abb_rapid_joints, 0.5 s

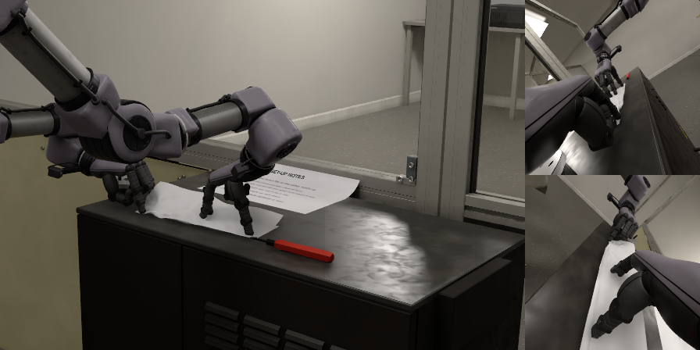R joints 37 4 57 47 -87 -88, 597 -183 18, 10 10 -99, 9 99 11, 96, tips 15 -12 123, 26 102 126, 5 106 126, -11 40 66, -27 38 60. L joints 29 -3 58 69 -76 -89, 563 14 11, 12 -56 -82, -17 80 -58, 0, tips 21 -44 80, 20 -48 125, 5 -43 74, -11 -40 66, -27 -38 60. Torso joints 574. Base. Camera -598 -1224 515, 76 60 -25, 63 -78 1
T_ROB_R: MoveAbsJ [37.1,4.2,57.5,46.5,-87.3,-88.1], vmax, fine, tool0;
T_ROB_R: g_MoveTo 96.0;
T_ROB_R: Set_thumb [15.1,-11.9,123.1];
T_ROB_R: Set_index [25.5,101.5,125.7];
T_ROB_R: Set_middle [5.0,106.0,125.5];
T_ROB_R: Set_ring [-11.3,40.0,65.7];
T_ROB_R: Set_little [-27.1,37.8,59.6];
T_ROB_L: MoveAbsJ [28.9,-3.4,57.7,69.4,-75.7,-89.0], vmax, fine, tool0;
T_ROB_L: g_MoveTo 0.0;
T_ROB_L: Set_thumb [20.6,-43.7,80.4];
T_ROB_L: Set_index [20.5,-48.1,124.6];
T_ROB_L: Set_middle [5.0,-43.2,74.3];
T_ROB_L: Set_ring [-11.3,-39.9,66.3];
T_ROB_L: Set_little [-27.1,-37.8,59.9];
Set_torso [574.0];
Set_base [0.0,0.0,0.0];

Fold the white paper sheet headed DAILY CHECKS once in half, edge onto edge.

T_ROB_R: MoveAbsJ [39.7,3.3,52.7,44.2,-92.0,-96.2], vmax, fine, tool0;
T_ROB_R: Set_thumb [15.1,-12.1,123.0];
T_ROB_R: Set_index [25.7,105.8,124.0];
T_ROB_R: Set_middle [5.0,106.2,124.9];
T_ROB_R: Set_ring [-11.2,40.0,65.7];
T_ROB_R: Set_little [-27.0,37.4,60.0];
T_ROB_L: MoveAbsJ [28.7,-3.4,57.8,69.4,-75.7,-89.0], vmax, fine, tool0;
T_ROB_L: Set_thumb [20.5,-43.8,80.3];
T_ROB_L: Set_index [20.5,-46.1,123.9];
T_ROB_L: Set_middle [5.0,-43.2,74.2];
T_ROB_L: Set_ring [-11.2,-39.9,66.2];
T_ROB_L: Set_little [-26.8,-37.8,59.8];
Set_base [0.0,-0.1,0.0];
